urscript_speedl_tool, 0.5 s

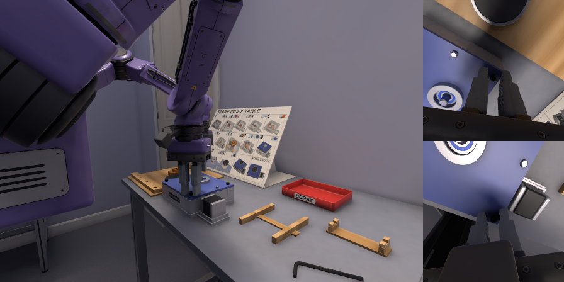R -54 183 485, 0 100 0, 95 0 -32, 19. L -42 183 666, 0 100 0, 54 0 84, 18. Base. Camera 253, 0 14 99, 100 2 0

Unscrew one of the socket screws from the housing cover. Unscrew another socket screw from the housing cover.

speedl(in_tool([-0.001, -0.001, 0.000, 0.00, -0.01, 2.21]), a=5) # right
rq_move(204) # right
speedl(in_tool([0.000, -0.001, -0.001, 0.01, 0.00, 2.21]), a=5) # left
rq_move(205) # left
set_base([0.000, 0.000, 0.000])
